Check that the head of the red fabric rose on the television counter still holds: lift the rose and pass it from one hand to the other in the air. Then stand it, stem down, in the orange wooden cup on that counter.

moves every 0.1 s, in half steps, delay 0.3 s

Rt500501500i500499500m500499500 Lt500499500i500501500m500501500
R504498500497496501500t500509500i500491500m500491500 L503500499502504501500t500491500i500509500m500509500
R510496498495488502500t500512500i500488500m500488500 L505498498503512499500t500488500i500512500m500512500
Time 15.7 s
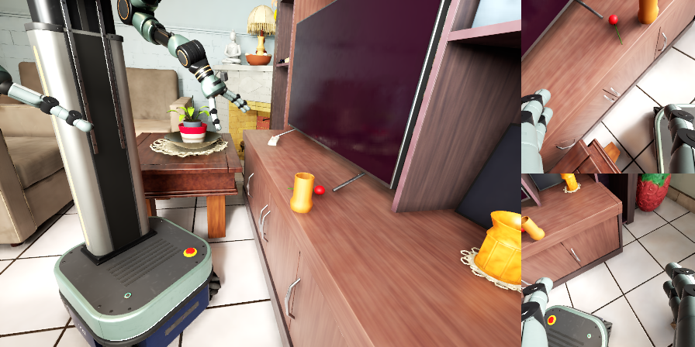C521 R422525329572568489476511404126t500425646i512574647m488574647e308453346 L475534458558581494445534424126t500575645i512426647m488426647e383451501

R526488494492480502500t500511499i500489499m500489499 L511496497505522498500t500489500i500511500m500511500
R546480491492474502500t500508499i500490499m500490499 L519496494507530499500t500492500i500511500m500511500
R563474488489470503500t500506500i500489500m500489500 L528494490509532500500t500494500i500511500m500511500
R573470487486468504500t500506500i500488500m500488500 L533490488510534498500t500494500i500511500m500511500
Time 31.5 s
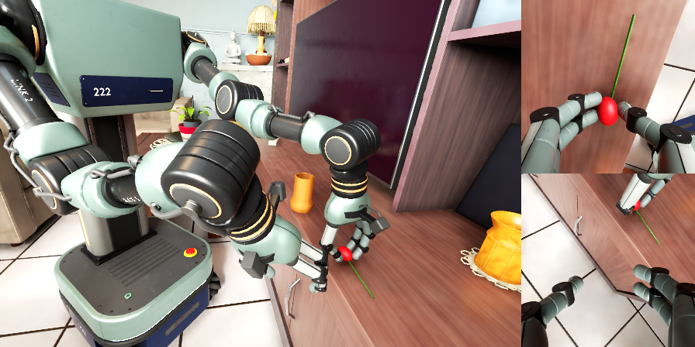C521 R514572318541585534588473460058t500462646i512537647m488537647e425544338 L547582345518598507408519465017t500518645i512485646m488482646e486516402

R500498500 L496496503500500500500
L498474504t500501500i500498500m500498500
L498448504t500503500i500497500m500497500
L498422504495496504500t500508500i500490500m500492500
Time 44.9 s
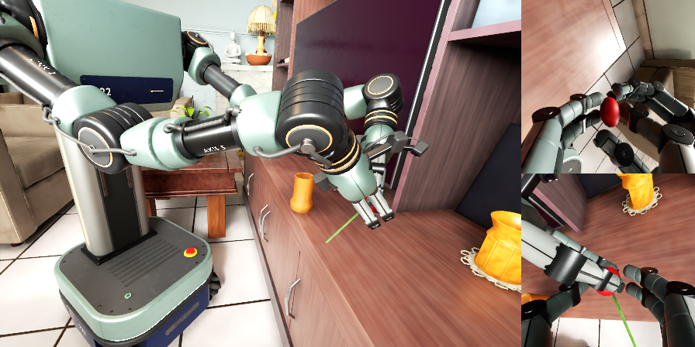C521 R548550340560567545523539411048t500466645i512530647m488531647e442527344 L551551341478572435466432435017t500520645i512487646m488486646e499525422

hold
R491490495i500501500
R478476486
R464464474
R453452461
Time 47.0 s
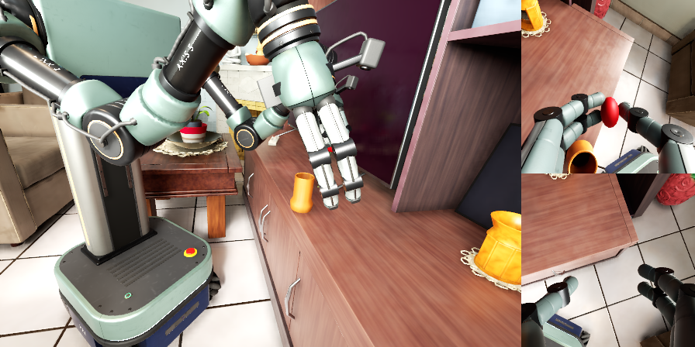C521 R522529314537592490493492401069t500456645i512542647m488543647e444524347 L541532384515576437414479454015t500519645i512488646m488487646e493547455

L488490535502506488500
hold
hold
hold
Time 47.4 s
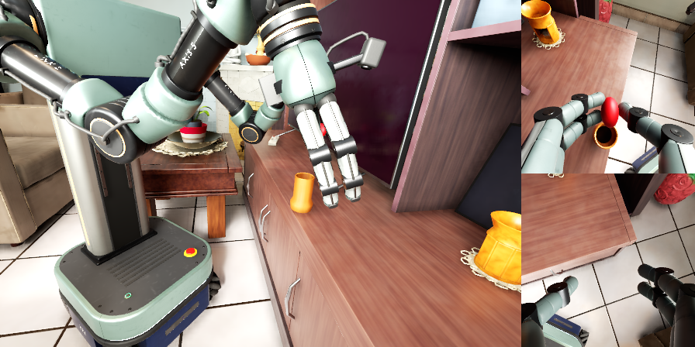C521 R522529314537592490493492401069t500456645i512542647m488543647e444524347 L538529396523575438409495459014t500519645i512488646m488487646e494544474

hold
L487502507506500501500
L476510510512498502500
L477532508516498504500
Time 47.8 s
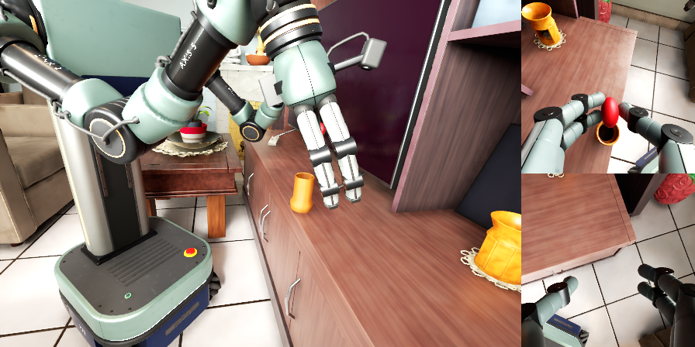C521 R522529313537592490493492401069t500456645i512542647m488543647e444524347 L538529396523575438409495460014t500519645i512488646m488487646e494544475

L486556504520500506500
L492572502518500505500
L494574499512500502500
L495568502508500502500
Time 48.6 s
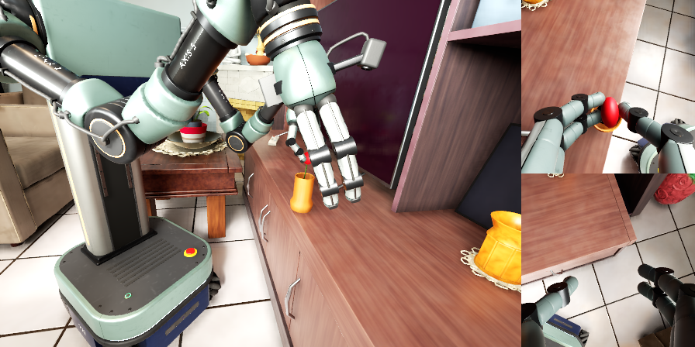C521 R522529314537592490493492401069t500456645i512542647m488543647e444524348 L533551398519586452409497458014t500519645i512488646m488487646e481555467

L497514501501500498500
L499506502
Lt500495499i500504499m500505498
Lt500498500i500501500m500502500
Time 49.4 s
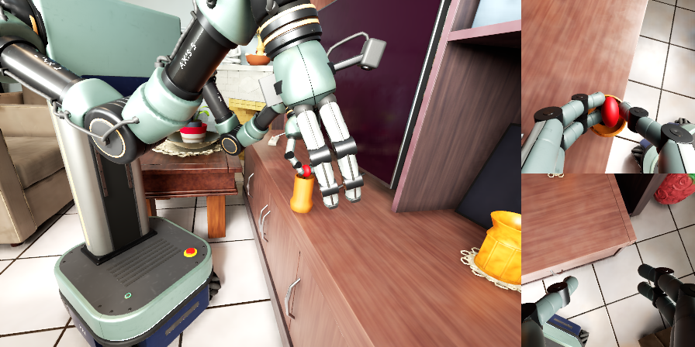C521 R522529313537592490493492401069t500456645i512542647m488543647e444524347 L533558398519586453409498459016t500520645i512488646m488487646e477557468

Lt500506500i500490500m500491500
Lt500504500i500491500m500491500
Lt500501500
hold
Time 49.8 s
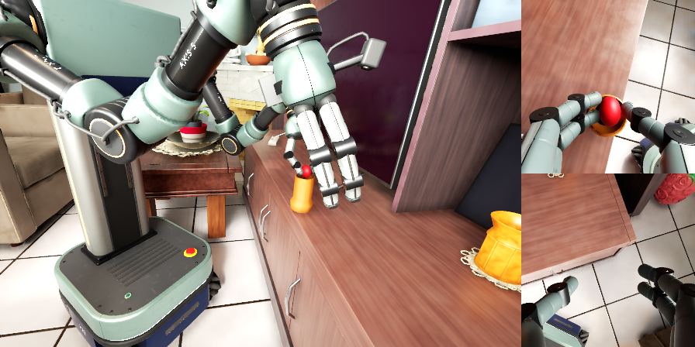C521 R522529313537592490493492401069t500456645i512542647m488543647e444524347 L533558398519586453409498459026t500525645i512482646m488482646e477557468

Lt500503500i500494500m500495500
L498496499t500506500i500493500m500493500
L497490501t500504500i500495500m500496500
L496474503t500510500i500490500m500490500
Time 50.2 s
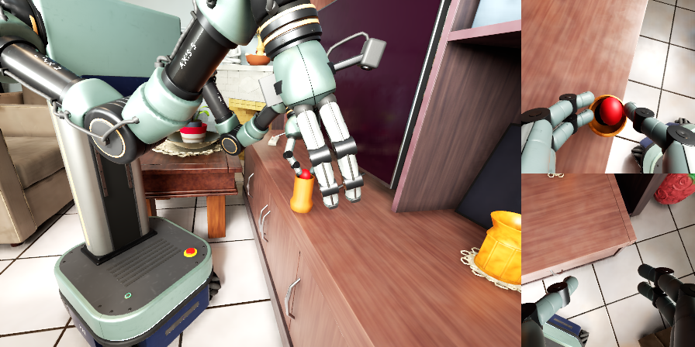C521 R522529313537592490493492401069t500456645i512542647m488543647e444524347 L533558398519586453409498459035t500527645i512475646m488475646e477557468

L497454505
L495432513498500499500
L490416519494500499500
L489412526492500498500
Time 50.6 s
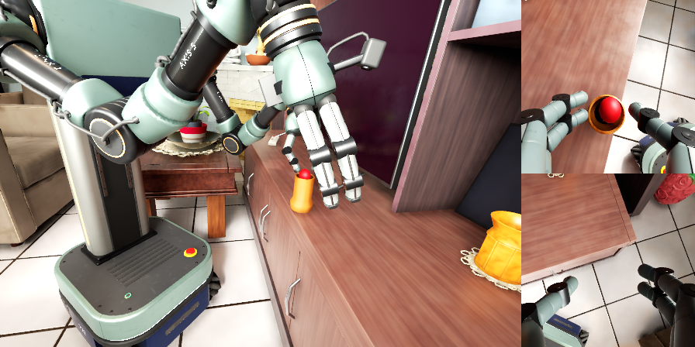C521 R522529313537592490493492401069t500456645i512542647m488543647e444524347 L533552399519586453409498458054t500537645i512465646m488465646e481555468

L488418527492502498500
L489434521491502500500
L492456514493500501500
L496476507496500500500
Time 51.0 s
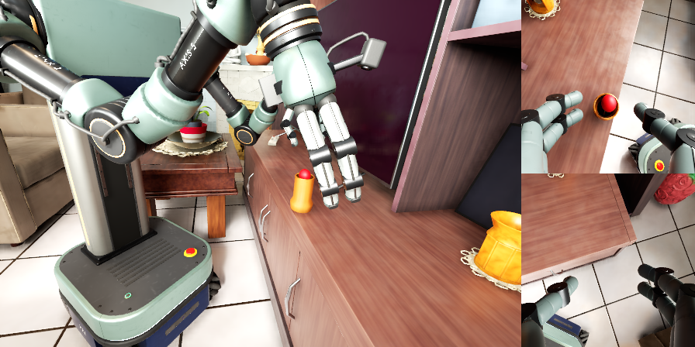C521 R522529314537592490493492401069t500456645i512542647m488543647e444524347 L531534404521583449409497459059t500539645i512463646m488463646e492545479

hold
hold
hold
hold
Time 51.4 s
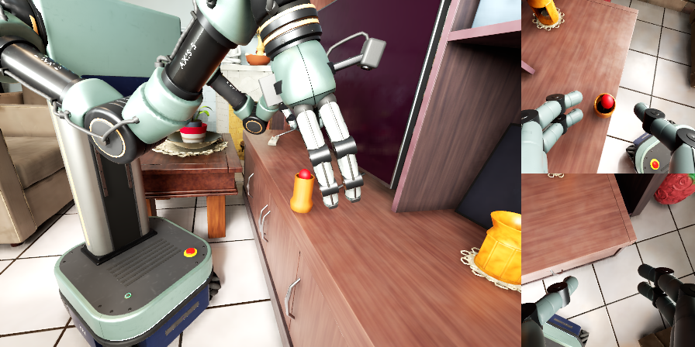C521 R522529314537592490493492401069t500456645i512542647m488543647e444524347 L530529406521581446409496459059t500539645i512463646m488463646e496539486

hold
hold
hold
hold
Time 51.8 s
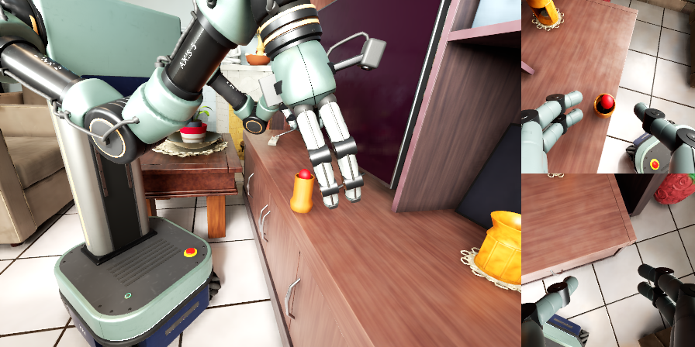C521 R522529314537592490493492401069t500456645i512542647m488543647e444524347 L530529406520581446409496459059t500539645i512463646m488463646e496539486

hold
hold
hold
hold
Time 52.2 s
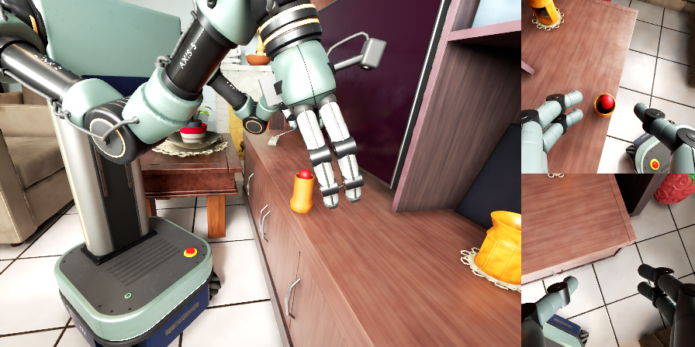C521 R522529314537592490493492401069t500456645i512542647m488543647e444524347 L530529406520581446409496459059t500539645i512463646m488463646e496539486

done
